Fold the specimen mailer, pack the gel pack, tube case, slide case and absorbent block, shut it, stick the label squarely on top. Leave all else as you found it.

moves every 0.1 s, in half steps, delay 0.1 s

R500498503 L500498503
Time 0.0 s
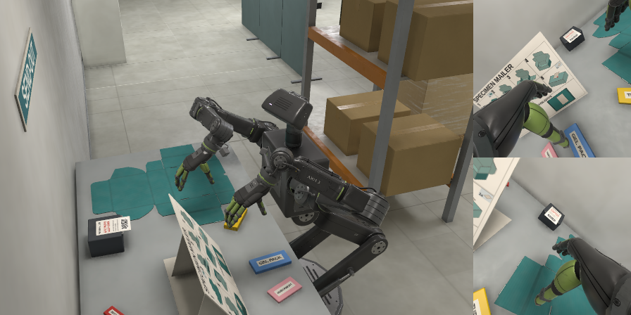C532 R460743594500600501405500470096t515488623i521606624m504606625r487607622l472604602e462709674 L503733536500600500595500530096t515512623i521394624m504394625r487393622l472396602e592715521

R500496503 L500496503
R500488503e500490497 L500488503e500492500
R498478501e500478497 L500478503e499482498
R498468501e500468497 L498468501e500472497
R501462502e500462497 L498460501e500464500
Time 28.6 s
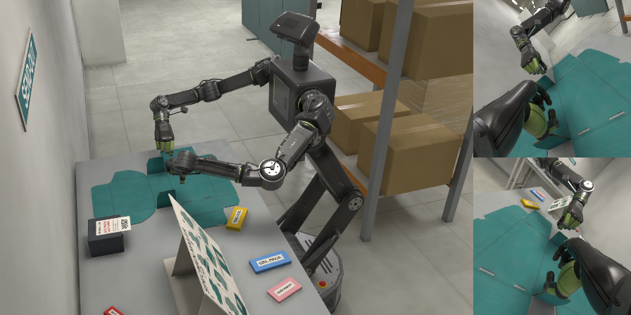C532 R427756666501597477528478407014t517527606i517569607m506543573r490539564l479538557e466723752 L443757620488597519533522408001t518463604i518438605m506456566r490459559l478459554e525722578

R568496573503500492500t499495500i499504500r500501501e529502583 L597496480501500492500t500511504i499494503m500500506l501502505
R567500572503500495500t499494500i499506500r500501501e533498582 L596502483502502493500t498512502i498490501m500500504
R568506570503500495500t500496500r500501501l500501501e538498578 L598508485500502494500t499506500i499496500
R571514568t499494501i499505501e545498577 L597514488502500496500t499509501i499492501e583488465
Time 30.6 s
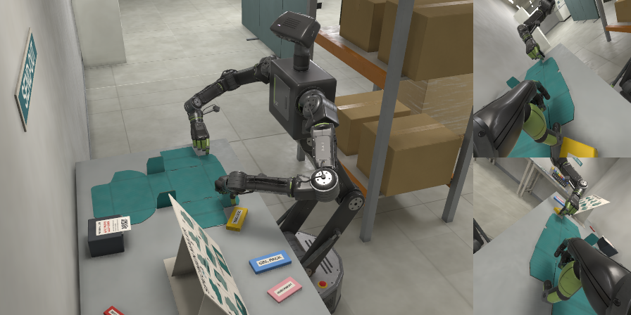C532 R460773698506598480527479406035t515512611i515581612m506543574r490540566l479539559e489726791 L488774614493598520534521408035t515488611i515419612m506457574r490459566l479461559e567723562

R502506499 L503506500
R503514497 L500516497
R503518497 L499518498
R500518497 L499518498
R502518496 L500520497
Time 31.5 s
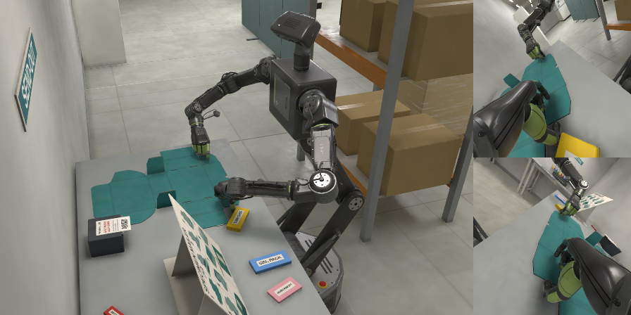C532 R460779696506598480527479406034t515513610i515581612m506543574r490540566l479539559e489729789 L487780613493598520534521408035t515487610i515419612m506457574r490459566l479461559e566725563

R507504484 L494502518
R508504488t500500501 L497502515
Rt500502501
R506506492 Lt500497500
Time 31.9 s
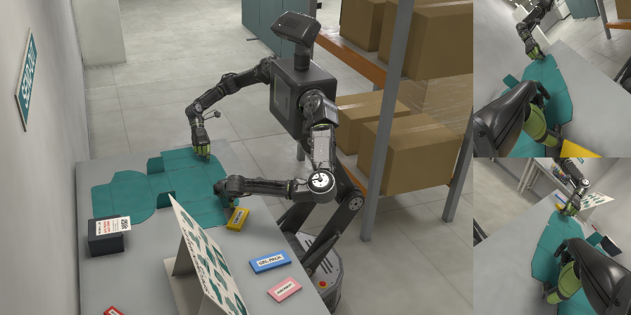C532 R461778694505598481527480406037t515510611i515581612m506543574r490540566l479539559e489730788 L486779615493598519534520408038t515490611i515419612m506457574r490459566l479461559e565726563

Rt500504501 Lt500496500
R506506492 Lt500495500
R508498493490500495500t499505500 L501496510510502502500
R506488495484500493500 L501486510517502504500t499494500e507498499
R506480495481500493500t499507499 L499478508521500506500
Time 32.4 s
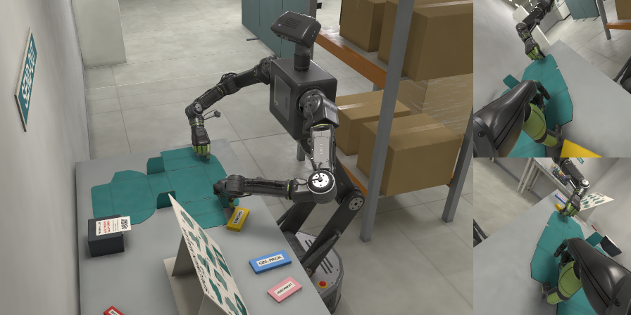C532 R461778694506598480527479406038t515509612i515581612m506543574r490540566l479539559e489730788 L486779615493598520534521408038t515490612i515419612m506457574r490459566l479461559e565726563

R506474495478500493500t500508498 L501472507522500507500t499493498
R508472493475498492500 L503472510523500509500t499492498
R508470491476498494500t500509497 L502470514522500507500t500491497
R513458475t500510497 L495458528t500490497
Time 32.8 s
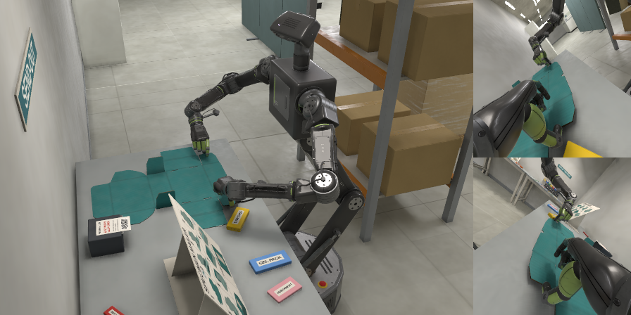C532 R461773694510594466525465410039t515508613i515581612m506543574r490540566l479539559e492730790 L486774615488593534533536412039t515491612i515419612m506457574r490459566l479461559e568725563

R518446456497500497500t500511496e477490488 L489446546503502500500
R525450437506498500500 L484450567496502498500t501489496
R529468423508498501500t499511497 L480468578492502497500
R527488421506498500500t500505500 L478486579496502495500t501495500
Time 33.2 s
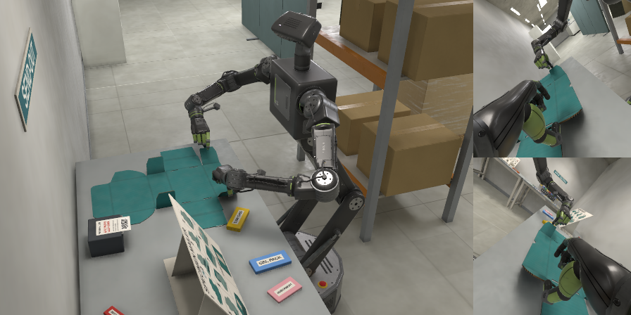C532 R463762688510593465525464410032t515515608i515581612m506543574r490540566l479539559e488728789 L484763622487593534533537413032t514485608i515419612m506457574r490459566l479461559e566724562

R524500427t502501499i501496496 L477496572t503499499i501504496
R522516436i500497500m500500499 L482514562i500503499
R519532449t501501499i501494499m500500497r500501498l500500498 L486532554t501498498i500506499m500500498r500500498l500499498e470524520
R515550466t501506499i501491499r500500497 L491550539t501492498i501510498m500500497r500500497l500500497e480524520
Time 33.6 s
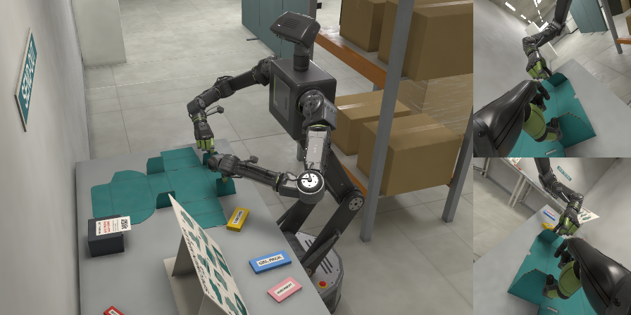C532 R468762672510594468526467409024t516522606i516578610m506543574r490540566l479539559e482731778 L479763637490594532533534412025t516479606i516422609m506457574r490459566l479461559e556728566

R510562478501502502500t501503500i501496498m500500497l501500497 L492560525497500503500t501494499i501507498m500500497
R505568490512500505500t500500501i500501499m500500497r500500497 L498566513487500498500t501497500i501503497m500500497r500500497l500500498
R501556502521500509500t501503500i501498497l500501498 L501556502479500494500t501495500i501504497m500500497r499500497l500499498
R498496507515500505500t501505500i501496497 L503498495483500496500t501495500m500500497
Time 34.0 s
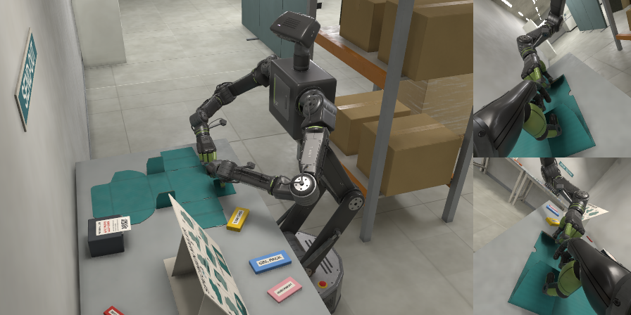C532 R470775667509596472526470408018t517525605i516573609m506544570r490540563l479539556e482737772 L477776642491595529533530411015t517473604i517429608m506456571r491459563l479461556e552733570

R497436508504500502500t501505499i501495497m500500499r499501499 L503436492t501495500i501504499m500500497r500499498l500499498
R490408513t500505499i500496499m500500499r499501499l500500499e479458515 L503408485500500500500t500495499i500504499r500499498
R485410523t500504499i500496499m500501498r500501498 L502410472t500495499i500505499m500499498l500499498
R466430540t500504499i500496499r500501498l500500499 L495432449t500494499i500505499r500499498
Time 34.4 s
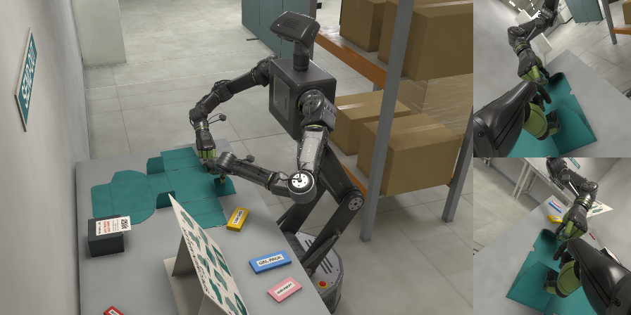C532 R468766669507597478527477407011t518530605i517568606m506544568r490541561l478540555e479732773 L477767640493597522534523409007t518467604i518434605m506456567r490459560l478460554e550728567

R449454554t500503499 L490456427i501504499r500499499
R440472565502500499500t500500501i500499500m500499501r500500501l501500501 L487474411499500498500t500501500i500500501m500500501r500500501l501500501
R435484569503500500500t499491502i499505502m500499505r500500503l501499503 L486484407496500498500t499509502i499495502m500501505r500502503l501502503
R435488569503500500500t499487503i498509502m500500506r500499506l501499504 L487488408t499516503i498488503m500500506r500502507l501503504
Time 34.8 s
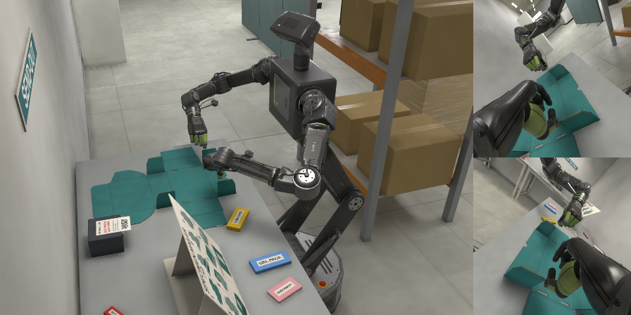C532 R458755680507597478527477406005t517534604i518565605m506544567r490542559l478540554e478725779 L475757625493597522534523409000t518462603i519439604m506455566r490458558l478459553e553722564

R435490569503500500500i499506502m500500506r500499505l500499504 L486490407497500500500t500511503i499494502m500500506l500501505e501480492
R435494569t499489501i499508501r500499503l500500502 L486496407t498512503i498489501m500500504l500500504
R435500569503500500500t500495500l500500501 L486502407t499506500i499495500r500500502
R434510567t499492503i499507503r500500501 L484510408t498510502i498491503
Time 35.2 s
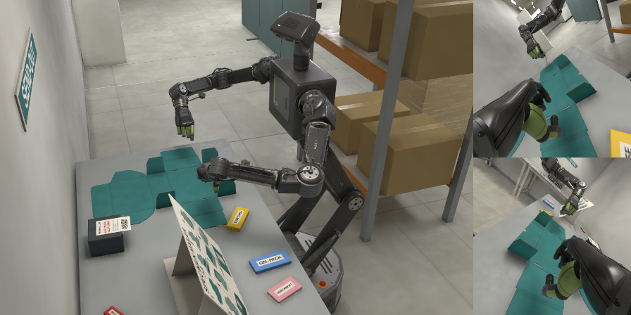C532 R443754695507598479527478406022t516521607i517573607m506544574r490541565l479539559e479721783 L472755604493598521534522408019t517477607i517429607m506456573r490460565l479461558e554718562

R438522563i499505504 L484520414497500500500t500505500i500496500
R449546549t499495504 L487546432t499506504i499495504
R465568533e494514481 L488568452
R479576518e495518478 L491576474
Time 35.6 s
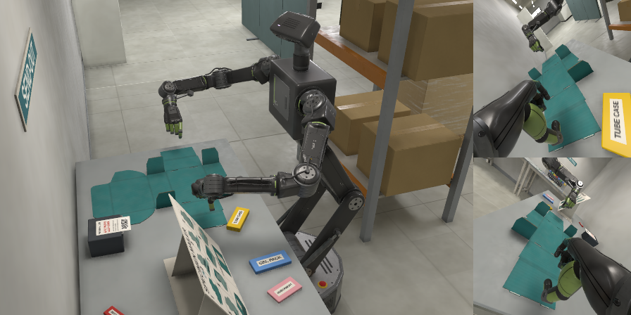C532 R429759708506598480527479406034t515513610i515581611m506543574r490540566l479539559e478722781 L469760586493598520534521408032t516485609i516421609m506456574r490460566l479461559e550719563

R488566508 L494568487
R497540503 L499540496
R501512502 L500510500
hold
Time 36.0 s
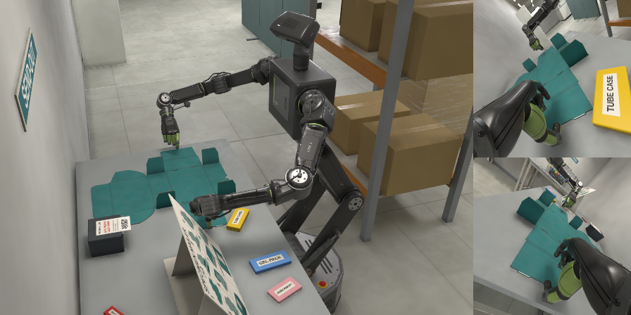C532 R426773710507598480527479406035t515512611i515581612m506543575r490541566l479539559e478725778 L467774582494598520534521408035t515488611i515419612m506456574r490460566l479461559e547724566

hold
R502504499 L501506502
R502514499 L502514499
R503518497 L502516499
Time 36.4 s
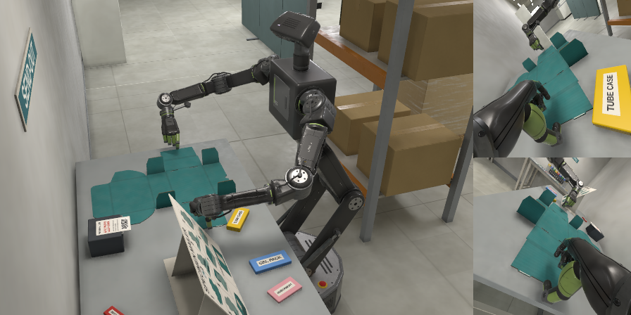C532 R426774710506598480527479406035t515512611i515581612m506543575r490541566l479539559e478726778 L467775582493598520534521408035t515488611i515419612m506456574r490460566l479461559e546724567

R504516499 L500516500
R504516499 L501516502500502500500
R504514499 L501514502
R505508493 L501506507
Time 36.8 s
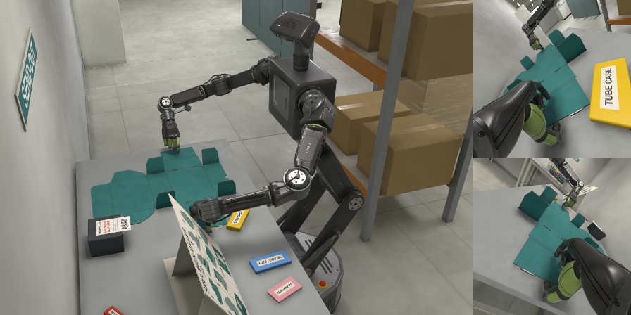C532 R426778710506598480527479406035t515512611i515581612m506543575r490541566l479539559e478727777 L467779582494598520533521408035t515487611i515419612m506456574r490460566l479461559e545725568

R507506486 L497504515
R508506482 L496504520
R508504482 L494504518
R507506486499500498500 L497504515
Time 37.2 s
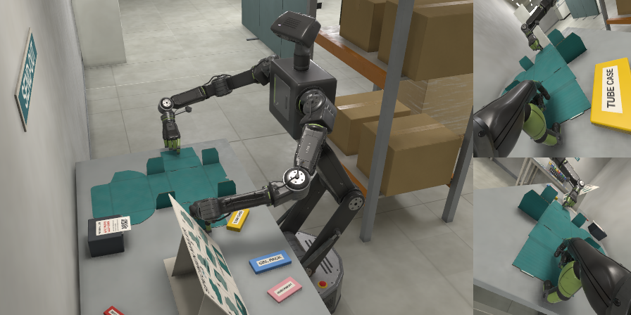C532 R427778708505598481526480406035t515512611i515581612m506543575r490541566l479539559e478728776 L466779583494598519533520408036t515488611i515419612m506456574r490460566l479461559e545726568

hold
Rt500503500
Rt500504500 Lt501496500
R508506491
R508496491490500495500t499505500 L499496508510500502500t501495500
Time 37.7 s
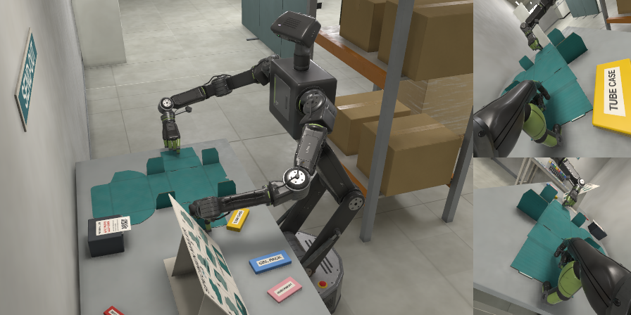C532 R427778707505598482526481405037t516510611i515581612m506543575r490541566l479539559e478728776 L466779584494598518533519408038t515490611i515419612m506456574r490460566l479461559e545726568

R506486492484500493500 L499486508517500504500e498500501
R506480492479498494500t500506499 L501478510521500506500
R506474492476498494500t500507498 L501472510522502507500t500494499
R508470491475500492500 L501470510523502509500t499492498
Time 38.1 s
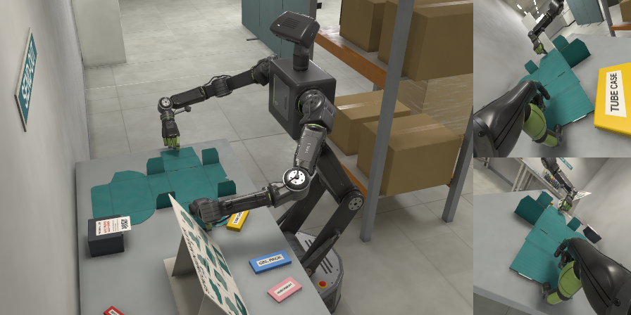C532 R427775707509596472525470408038t516509612i515581612m506543575r490541566l479539559e479729776 L466776584491595528533530410039t516491613i515419612m506456574r490460566l479461559e545726568

R509470489478500493500t499509498 L499470514522502507500
R510462478486498496500t499509497 L495462525515502505500t499490497
R514452464t499510497 L491454539507502502500
R518454447503498500500t499511497e488486495 L486454554499502498500t499489496
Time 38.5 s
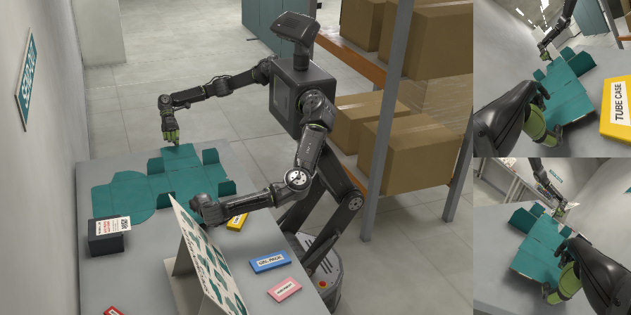C532 R427768706511592462524460411038t516509612i515581612m506543575r490541566l479539559e479729777 L466769585487592538532540414039t515491612i515419612m506456574r490460566l479461559e545726568

R520466438507498502500t499511497e485486489 L482466565495502497500
R522482431506498500500 L479482571495502497500t500492498
R521492432504498499500 L479492565496502498500
R520500438t499501502 L481498561499500498500t501500502
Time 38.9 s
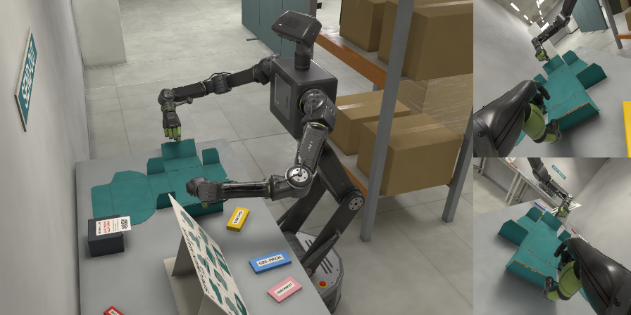C532 R431759695510594467525466409027t515520607i515581612m506543575r490541566l479539559e477725776 L462760596489594533532534412028t514480607i515419612m506456574r490460566l479461559e545723567

R520498443500500500500t499497503i500501501 L483498560t500504504e487502506
R526470462505502506500t498494504 L486472554492498497500t500506505
R538442480513502512500t498492506i500502503 L487444553482494494500t499508506i500498503
R563444493515504521500t499493504i500501502 L485452568479488491500t500506504
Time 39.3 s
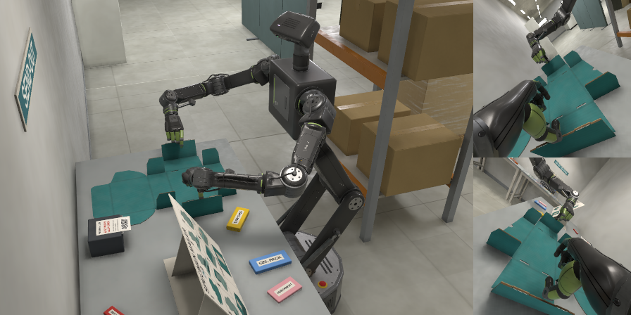C532 R435755685507596472525471408030t514518610i515582612m506543575r490541566l479539559e475725773 L458757607491596527534529410031t515484611i515419612m506456574r490460566l479461559e542722568

R587464497515506527500t501494503i500502503e515470548 L482480587479482491500t500506504i500497504
R595480497513508528500t501496502e518472548 L477496596481480493500t500504503
R597484496512508529500t501496504i500503505 L474502596481482493500t500503503i500497505
R594492496512506529500t500496504 L473518589484484493500t500508508i500494509
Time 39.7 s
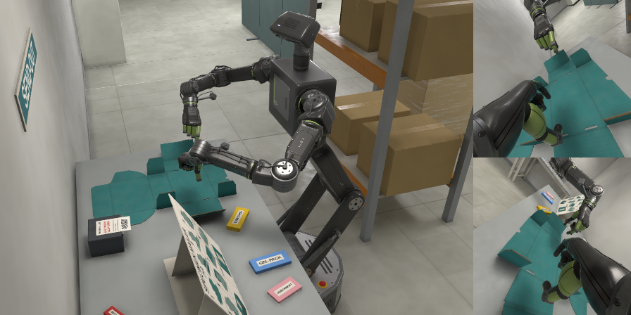C532 R453749685487598483524487404038t515510615i515584616m506543575r490541566l479539559e477718783 L453753625496599511546512412040t515491616i515415617m506456574r490460566l479461559e535718570

R585502495509506529500t500497504i500503505 L477534578488486495500t500505507i500496506
R560524496503504529500t500495507i500504506 L484548558493490498500t499513506i500487504
R536540498498502525500t500497506 L492552536t499515501i500487500
R516528500497500515500t501498504 L499536517t502514499i501488499
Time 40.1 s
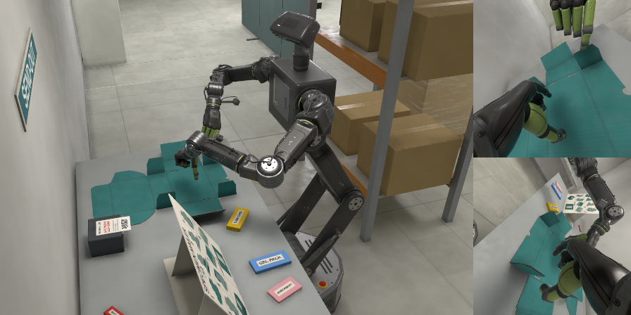C532 R467752684465593489522497403047t515505622i515590624m506543575r490541566l479539559e480718786 L449762640499600502554503416057t515502625i514402625m506456574r490460566l479461559e524720577

Rt502499501i500500501 Lt501507498
R502500499498500501500
Rt500499500
hold
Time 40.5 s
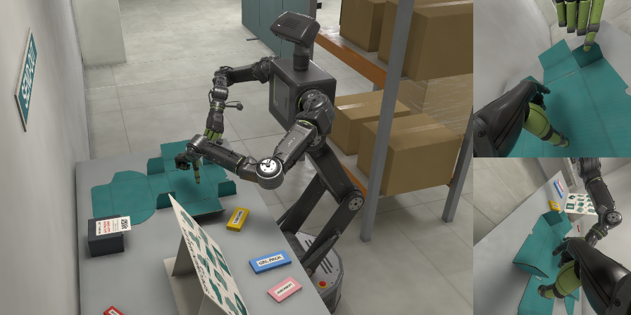C532 R468754684461591488522496403049t516503624i515591625m506543575r490541566l479539559e482721787 L448765641499600502554503416071t516512623i515395624m506456574r490460566l479461559e524722579

hold
Rt499500500
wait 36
Li501500500m500500508r500500503
Li503499500m499492528r500502517l501504509
Li505499500m498466546r497482545l500495534
Lm498443541r496445552l496465548
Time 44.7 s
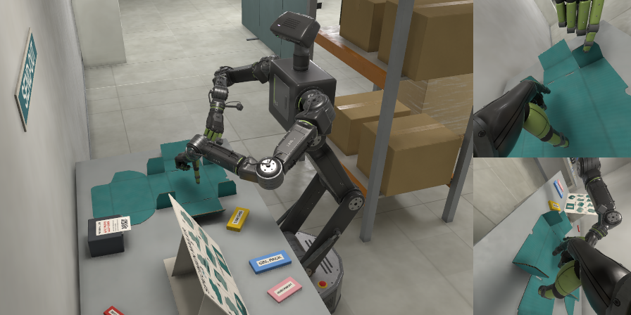C532 R468754684461591488522496403049t515503624i515591625m506543575r490541566l479539559e482721787 L448765641498600503554503416071t515512623i517395624m506456585r490461571l479462561e524722579

Lm499454523r496438536l490436533
Li501500500m500472504r500451510l492443510
Lm500486499r501481498l498470495
Lm500491499r501491498l501490495
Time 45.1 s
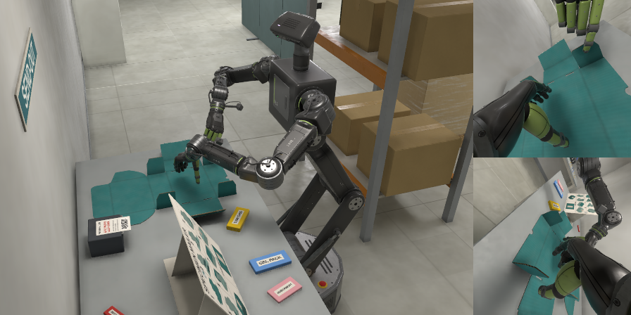C532 R468754684461591488522496403049t515503624i515591625m506543575r490541566l479539559e482721787 L448765641498600503554503416096t515512623i521394624m504402626r486402623l471407608e524722579

Ll501494497
Ll500496498
hold
hold
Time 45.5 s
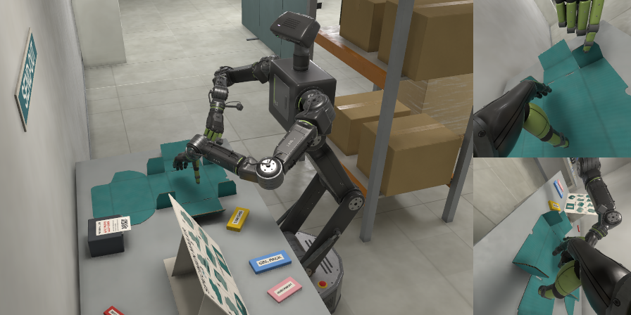C532 R468754684461591488522496403049t515503624i515591625m506543575r490541566l479539559e482721787 L448765641498600503554503416096t515512623i521394624m504394625r487393622l472396602e524722579

Rt500498500i501503500m500500505r500499501
Rt500493500i503508500m499504522r500499516l501497506
Rt500488500i505511500m498526543r498512541l500502529
Rt500488499i505511499m498550543r497543553l497527547
Rt500492499i503507499m499558527r496567537l493558539
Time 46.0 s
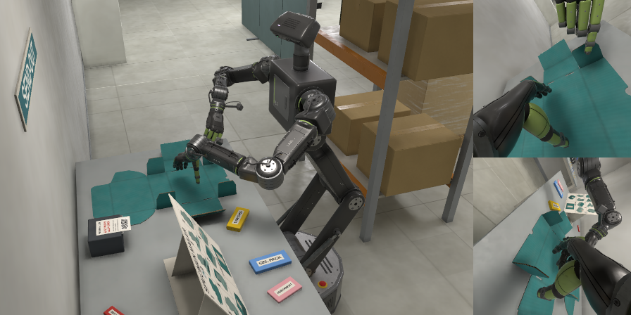C532 R468754684461591488522496403062t515496624i518599625m505548599r490539585l479536569e482721787 L448765641498600503554503416096t515512623i521394624m504394625r487393622l472396602e524722579

Rm500534508r499549515l494559515
Rm500518500r501523500l497535497
Rr501509498l499513495
Rl499508496
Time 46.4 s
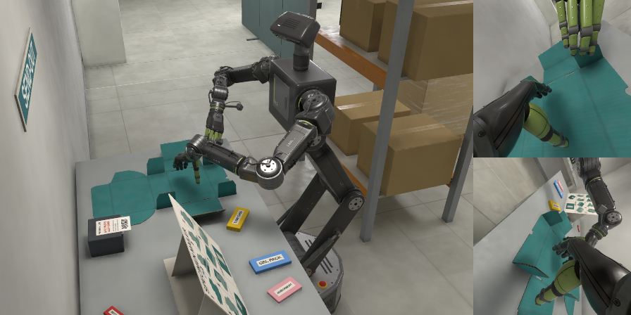C532 R468754684461591488522496403096t515488623i521604625m504602626r487600623l473597606e482721787 L448765641498600503554503416096t515512623i521394624m504394625r487393622l472396602e524722579

Rr500505499
Rt500502501i500499501m500499500r500499500l499501499
R504512499t500515501i500488501m500488500r500488500l500491504 L503518497
R507534499t500516501l500492504 L502548496e504514505
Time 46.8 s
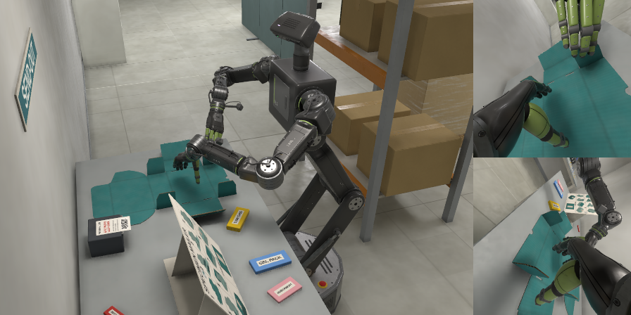C532 R468754684461591488522496403096t515488623i521604625m504606625r488606622l472603603e482721787 L448765641498600503554503416096t515512623i521394624m504394625r487393622l472396602e524722579

R507548499t500512501i501489500m500488500r500489500 L502562496
R507550496i501490499m500488500r500488500l501489503 L502554496
R506538498t500501499i500490500m500488500r500488500l501482503 L502542496
Rt500501498i500488500m500488500r500488500 L503532497
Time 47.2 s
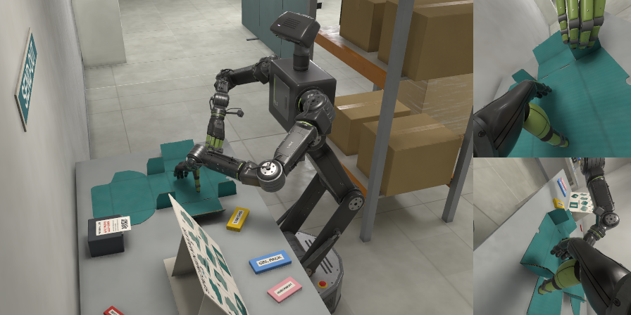C532 R469764684461591488522496403070t515505627i521589625m504591625r488591622l472593607e485725788 L448776640499600502554503416096t515512623i521394624m504394625r487393621l472396602e525726580

Rt500506499i500495500m500489500r500490500l500494500 L505524496
Rt500509500i500495500m500495500r500495500l500498500 L506524495
Rt500510500i500496500m500496500r500496500 Lt499498501
Rt500499500i500499500m500499500 Lm500500501
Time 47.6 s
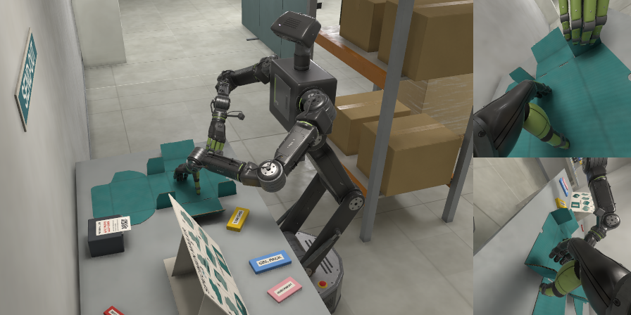C532 R470766684461591488522496403053t515509625i521579625m504577625r488577622l473579609e485726788 L448778640498600502554503416096t516514622i521394624m504394625r487393621l472396602e525727581

Rt501506499i500495499m500496499 L506524495t499497501
Rt500504500i500499500m500499500 Lt498496501
Lm499499501
R499500496t500507499i500497500m500499500
